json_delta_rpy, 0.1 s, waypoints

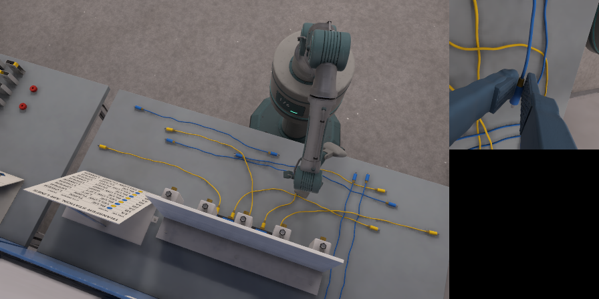R 462 267 73, -34 -2 -94, -94 -5 34, 10. Base. Camera 946 328 1437, -27 -26 -93, -60 80 -5

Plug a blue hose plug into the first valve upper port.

{"arm": {"position": {"x": 1.3, "y": -0.8, "z": 0.3}, "rotation": {"roll": -0.1, "pitch": -0.3, "yaw": -0.8}, "grip": 0.06}, "base": {"forward": 0.4, "left": 0.9, "turn_left": 0.0}}
